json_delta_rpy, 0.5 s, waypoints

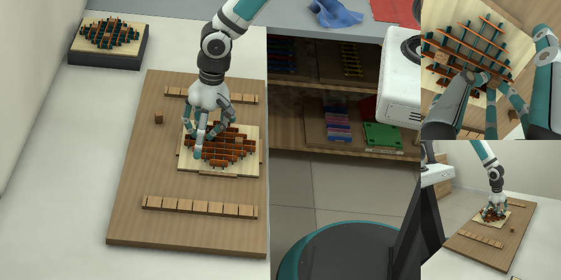R 549 196 67, 2 8 -100, 97 -22 0, 18, tips 0 -15 147, 96 -31 142, 12 16 148, -9 14 147, -96 -31 142. Camera 292 1443 1068, 15 -77 -63, -97 -25 7

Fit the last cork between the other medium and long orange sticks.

{"arm": {"position": {"x": -0.2, "y": -0.1, "z": 0.0}, "grip": 0.17, "thumb": {"thumb_x": 0.0, "thumb_y": -5.4, "thumb_z": -1.0}, "index": {"index_x": 7.0, "index_y": -2.0, "index_z": -4.0}, "middle": {"middle_x": 1.6, "middle_y": 2.0, "middle_z": -1.1}, "ring": {"ring_x": -2.2, "ring_y": 3.2, "ring_z": 0.0}, "little": {"little_x": -7.0, "little_y": -2.0, "little_z": -5.0}}}
